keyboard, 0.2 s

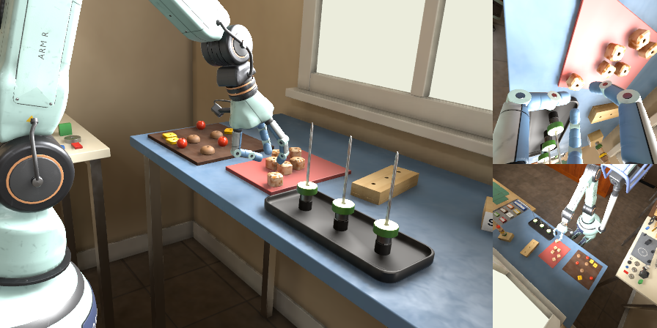R 54 326 921, 35 93 15, 85 -38 37, 39, tips 0 -16 133, 29 17 147, -29 17 147. Base. Camera 405, 1 35 94, 100 -3 0

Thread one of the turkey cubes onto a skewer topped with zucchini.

> d3 f19 w3 e3
